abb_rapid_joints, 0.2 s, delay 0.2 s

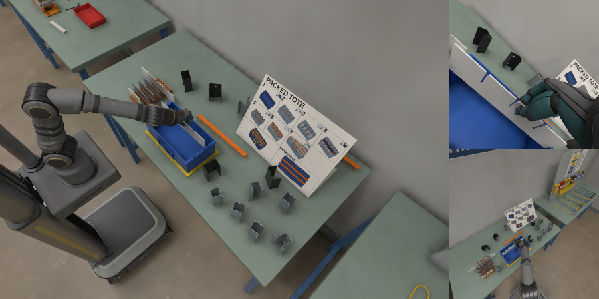R joints 35 9 1 109 44 35 -63, 482 -186 136, 8 6 -100, 100 -2 8, 0, tips 13 35 104, 18 44 105, 4 45 104. Torso joints 505. Base. Camera 135 -785 1031, 36 38 -85, 73 -68 0
MoveAbsJ [35.4,9.2,0.9,108.6,43.8,35.4,-62.5], vmax, fine, tool0;
g_MoveTo 0.0;
Set_thumb [12.9,34.8,104.3];
Set_index [17.7,43.8,105.1];
Set_middle [4.4,45.1,104.5];
Set_torso [505.0];
Set_base [0.0,0.0,0.0];

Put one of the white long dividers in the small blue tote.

MoveAbsJ [35.3,9.7,1.0,109.0,43.9,34.4,-63.1], vmax, fine, tool0;
Set_thumb [16.9,62.1,90.2];
Set_index [15.5,23.3,93.2];
Set_middle [4.3,36.9,100.3];
